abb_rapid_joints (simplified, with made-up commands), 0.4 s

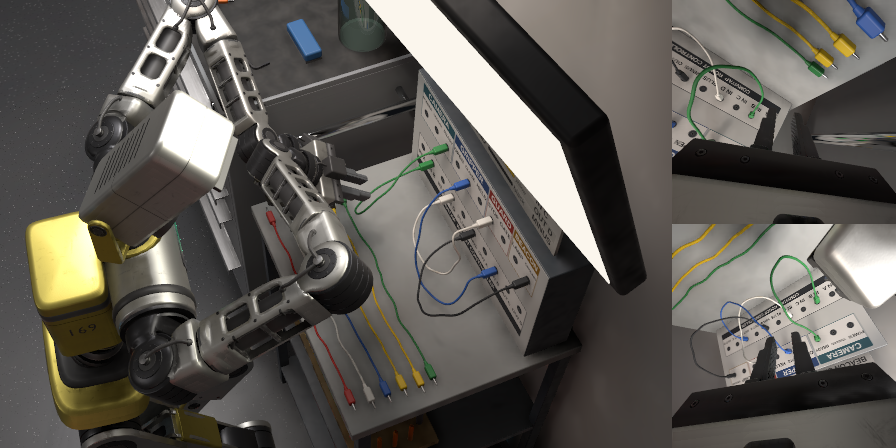R joints 118 4 -99 110 -113 87 -59, 440 61 217, 76 2 -65, 13 97 18, 22. L joints 117 49 -123 140 -136 74 -53, 434 179 120, 72 4 -69, -32 91 -28, 22. Torso joints 327. Base. Camera 123 -915 1603, 15 54 -83, 96 -28 -1
T_ROB_R: MoveAbsJ [118.4,3.9,-99.0,109.6,-113.3,86.5,-59.2], v10, fine, tool0;
T_ROB_R: g_MoveTo 21.9;
T_ROB_L: MoveAbsJ [117.4,49.1,-123.4,139.6,-136.1,74.4,-53.3], v10, fine, tool0;
T_ROB_L: g_MoveTo 21.9;
Set_torso [327.3];
Set_base [0.0,0.0,0.0];

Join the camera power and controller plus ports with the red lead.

T_ROB_R: MoveAbsJ [118.3,4.4,-101.2,119.4,-109.1,97.2,-43.1], v200, fine, tool0;
T_ROB_L: MoveAbsJ [116.9,46.0,-120.7,142.9,-124.1,82.9,-43.5], v150, fine, tool0;
Set_base [0.1,0.0,0.0];
